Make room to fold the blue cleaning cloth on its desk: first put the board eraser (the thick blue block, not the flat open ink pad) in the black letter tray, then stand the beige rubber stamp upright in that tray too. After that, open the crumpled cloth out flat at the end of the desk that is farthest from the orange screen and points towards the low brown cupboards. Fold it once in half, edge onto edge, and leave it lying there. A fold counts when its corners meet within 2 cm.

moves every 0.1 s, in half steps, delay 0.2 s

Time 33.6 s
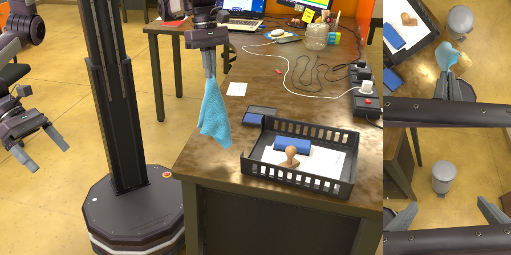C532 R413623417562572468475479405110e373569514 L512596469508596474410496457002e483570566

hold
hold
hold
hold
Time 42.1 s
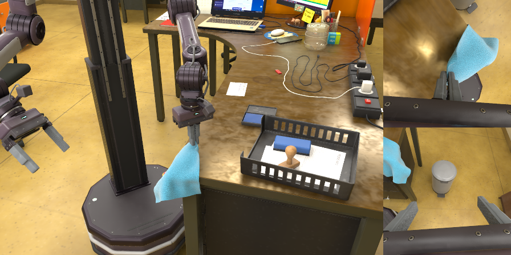C532 R413623417562572468475479405110e373569514 L503650468500600499410499456002e493570554

L560508532495500509500
L559508534495500509500
L559508534497500508500
L558508533497500508500
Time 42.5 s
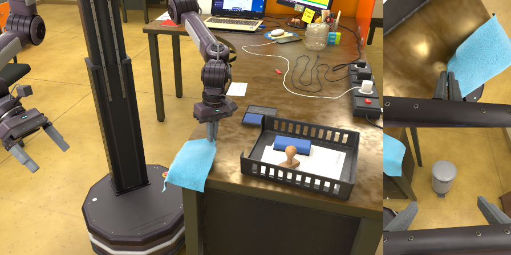C532 R413623417562572468475479405110e373569514 L516652475493600496411492456002e493570557

L555506530497500508500
L533504519
L512500508498500501500
hold
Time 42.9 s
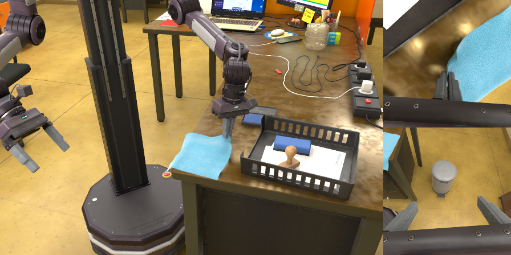C532 R413623418562572468475479405110e373569514 L527654481488599494411486456002e495570557

hold
hold
hold
hold
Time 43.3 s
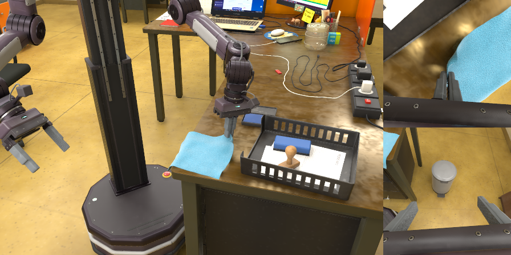C532 R413623418562572468475479405110e373569514 L527654481488599494411486456002e494570557

L514504509499500503500
L530508520
L534508525499500503500
L533510523497500503500
L533510523497500503500
